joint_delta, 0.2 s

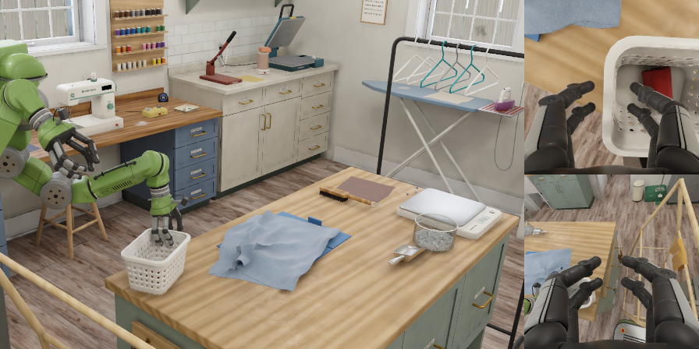R joints -55 -11 95 63 18 -128 165, 456 138 1361, 73 24 -64, 20 -97 -14, 28, tips 19 -22 146, 18 22 147, -18 22 147, -18 -22 147. L joints 48 -22 61 74 50 -127 113, 376 493 1003, 19 8 -98, 40 -92 0, 50, tips 18 33 146, 18 -32 147, -18 -33 147, -18 33 146. Torso joints 842. Camera 1706 -711 1924, -58 73 -36, 77 64 5

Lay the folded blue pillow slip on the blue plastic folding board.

R500501501499501499500501t500500500i500500500m500500500r500500500 L501499521498518472519501t500500500i500500500m500500500r500500500 T499
